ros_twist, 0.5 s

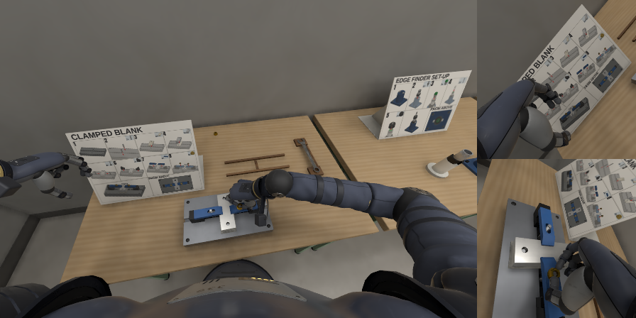R 355 -10 84, -4 -2 -100, 37 93 -3, 6, tips 19 32 106, 18 62 108, 6 44 72, -10 41 64, -22 40 58. L 351 430 273, 0 0 -100, -98 18 0, 49, tips 15 -15 124, 24 -78 125, 6 -79 125, -10 -40 66, -21 -39 60. Base. Camera 124 -1 680, 59 -1 -80, -1 -100 0

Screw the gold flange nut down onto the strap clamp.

right_twist: {linear: {x: 0.000, y: 0.000, z: 0.000}, angular: {x: 0.00, y: 0.00, z: 0.00}}
right_gripper: {position: 0.005}
right_thumb: {thumb_x: -0.029, thumb_y: 0.006, thumb_z: 0.001}
right_index: {index_x: 0.023, index_y: -0.010, index_z: 0.001}
right_middle: {middle_x: 0.000, middle_y: 0.000, middle_z: 0.000}
right_ring: {ring_x: 0.000, ring_y: 0.000, ring_z: 0.000}
right_little: {little_x: 0.000, little_y: 0.000, little_z: 0.000}
left_twist: {linear: {x: 0.000, y: 0.000, z: 0.000}, angular: {x: 0.00, y: 0.00, z: 0.00}}
left_gripper: {position: 0.049}
left_thumb: {thumb_x: 0.000, thumb_y: 0.000, thumb_z: 0.000}
left_index: {index_x: 0.000, index_y: 0.000, index_z: 0.000}
left_middle: {middle_x: 0.000, middle_y: 0.000, middle_z: 0.000}
left_ring: {ring_x: 0.000, ring_y: 0.000, ring_z: 0.000}
left_little: {little_x: 0.000, little_y: 0.000, little_z: 0.000}
cmd_vel: {linear: {x: 0.000, y: 0.000}, angular: {z: 0.000}}
